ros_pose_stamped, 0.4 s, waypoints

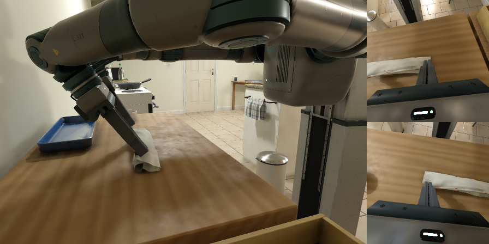R 644 23 61, -46 -9 -88, -17 99 -2, 2. L 588 269 57, -55 -11 -83, -17 99 -2, 2. Base. Camera 539 742 235, -10 -96 -24, -99 11 -2
right_pose: {position: {x: 0.6445, y: 0.0230, z: 0.0609}, orientation: {x: 0.081, y: -0.967, z: 0.028, w: 0.242}}
right_gripper: {position: 0.0016}
left_pose: {position: {x: 0.5884, y: 0.2692, z: 0.0571}, orientation: {x: 0.078, y: -0.953, z: 0.032, w: 0.290}}
left_gripper: {position: 0.0017}
base: {forward: 0.0000, left: 0.0000, turn_left: 0.000}

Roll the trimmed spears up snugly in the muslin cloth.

right_pose: {position: {x: 0.6440, y: 0.0208, z: 0.0609}, orientation: {x: 0.082, y: -0.967, z: 0.028, w: 0.241}}
right_gripper: {position: 0.0028}
left_pose: {position: {x: 0.5884, y: 0.2706, z: 0.0569}, orientation: {x: 0.078, y: -0.953, z: 0.032, w: 0.290}}
left_gripper: {position: 0.0028}
